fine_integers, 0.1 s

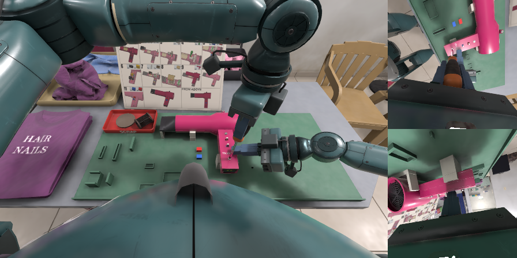R 354 -124 93, 24 86 -46, -96 27 0, 0. L 331 -108 228, 0 0 -100, 83 -56 0, 29. Base. Head 0 52. Camera 104 0 508, 62 0 -78, 0 -100 0
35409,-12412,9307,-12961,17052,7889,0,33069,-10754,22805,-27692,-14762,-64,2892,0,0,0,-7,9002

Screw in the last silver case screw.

35380,-12493,8980,-13014,17134,7876,0,32875,-10743,22705,-30621,-7086,104,0,1,-2,0,-7,9002
